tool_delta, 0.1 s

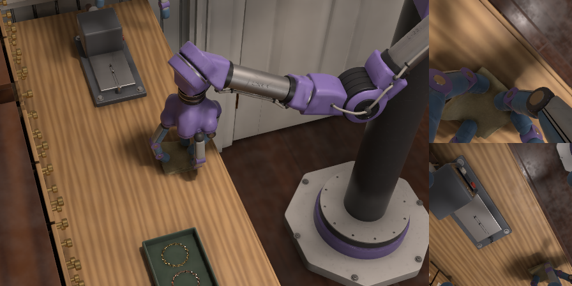R -132 1061 1374, 0 100 0, 55 0 -83, 195, tips 0 -110 179, 109 0 179, 0 109 179, -109 0 179. L -6 1290 1064, -1 100 -1, 95 1 33, 42, tips 0 3 174, 32 0 179, 0 -58 179, -32 0 178. Camera 2172, 3 76 64, 100 -4 0

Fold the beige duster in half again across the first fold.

R500500500 L500500497500500500499t500499499i500500500m500499500r499500500
